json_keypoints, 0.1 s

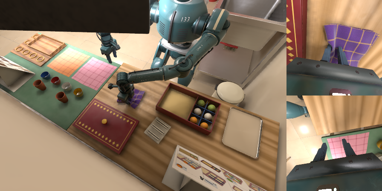R 361 -303 111, -1 0 -100, 100 7 -1, 50. L 539 -73 14, 0 0 -100, -100 -10 0, 21. Base. Camera 860 268 785, -44 -31 -85, -51 86 -5
{"right": {"points": [361.7, -302.9, 230.9, 326.0, -305.9, 111.2, 395.9, -300.7, 110.7]}, "left": {"points": [538.6, -73.6, 134.2, 518.2, -75.0, 14.1, 559.2, -71.0, 14.2]}, "base": [0.0, 0.0, 0.000]}

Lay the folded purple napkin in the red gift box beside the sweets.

{"right": {"points": [362.3, -302.9, 230.6, 326.4, -305.9, 110.9, 396.3, -300.7, 110.4]}, "left": {"points": [536.1, -73.2, 130.1, 521.8, -73.8, 10.0, 552.9, -70.8, 10.3]}}
